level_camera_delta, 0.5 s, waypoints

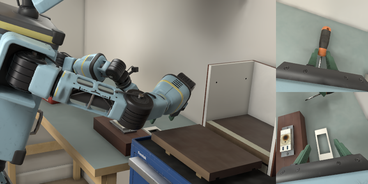R 126 642 1668, -28 82 50, 87 0 49, 78. L 32 683 1946, 48 82 31, 55 0 -84, 26. Base. Camera 728, 2 31 95, 100 -5 0

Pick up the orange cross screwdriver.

R487410445511499507486 L495409447497533489474
